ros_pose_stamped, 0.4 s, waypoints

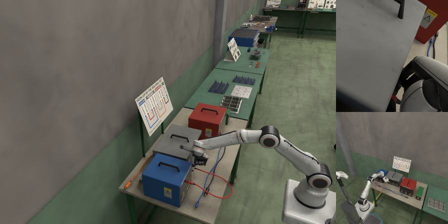R 785 26 64, 11 24 -96, 6 -97 -23, 0, tips 25 51 154, 27 80 156, 9 64 89, -14 61 80, -31 59 72. Base. Camera 353 1220 1318, 39 -76 -52, -89 -45 -3
pose: {position: {x: 0.7848, y: 0.0260, z: 0.0642}, orientation: {x: -0.991, y: -0.023, z: -0.060, w: 0.118}}
gripper: {position: 0.0000}
thumb: {thumb_x: 0.0252, thumb_y: 0.0506, thumb_z: 0.1537}
index: {index_x: 0.0265, index_y: 0.0799, index_z: 0.1562}
middle: {middle_x: 0.0091, middle_y: 0.0640, middle_z: 0.0889}
ring: {ring_x: -0.0139, ring_y: 0.0607, ring_z: 0.0796}
little: {little_x: -0.0310, little_y: 0.0593, little_z: 0.0725}
base: {forward: 0.0000, left: 0.0000, turn_left: 0.000}

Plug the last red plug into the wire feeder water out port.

pose: {position: {x: 0.7927, y: 0.0275, z: 0.0662}, orientation: {x: -0.990, y: -0.050, z: -0.059, w: 0.117}}
gripper: {position: 0.0004}
thumb: {thumb_x: 0.0279, thumb_y: 0.0694, thumb_z: 0.1447}
index: {index_x: 0.0299, index_y: 0.0607, index_z: 0.1441}
middle: {middle_x: 0.0092, middle_y: 0.0640, middle_z: 0.0888}
ring: {ring_x: -0.0142, ring_y: 0.0611, ring_z: 0.0794}
little: {little_x: -0.0304, little_y: 0.0592, little_z: 0.0724}
base: {forward: 0.0000, left: 0.0000, turn_left: 0.001}
